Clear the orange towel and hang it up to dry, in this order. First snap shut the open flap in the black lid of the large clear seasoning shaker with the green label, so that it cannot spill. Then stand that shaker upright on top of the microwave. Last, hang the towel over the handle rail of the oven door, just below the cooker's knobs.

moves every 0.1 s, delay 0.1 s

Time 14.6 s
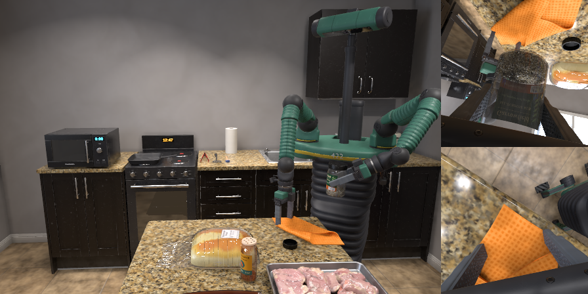C511 R574657594500600500567500575093e589523634 L615600565417547530466500406075e720516579

hold
hold
R501501501500500500490
R501500501500500500490
R501500500500500500490
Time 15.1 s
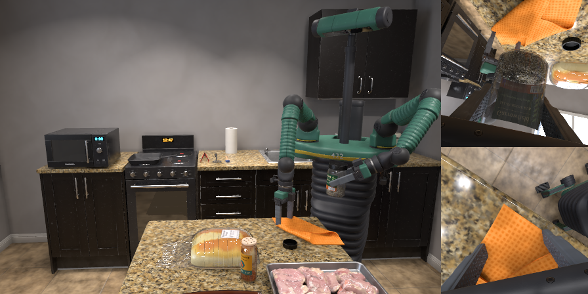C511 R575657594500600500566500575084e589523634 L615600565417547530466500406075e720516578

R501500500500500500490
R502500500500500500490
R502500501500500500490
R501500501500500500490
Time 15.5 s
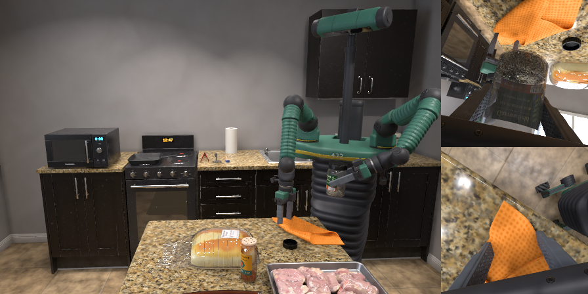C511 R575657593500600500566500575065e589523634 L615600565417547530466500406075e720516578

R501500501500500500490
R501500500500500500490
R501500500500500500490
R501500501500500500490
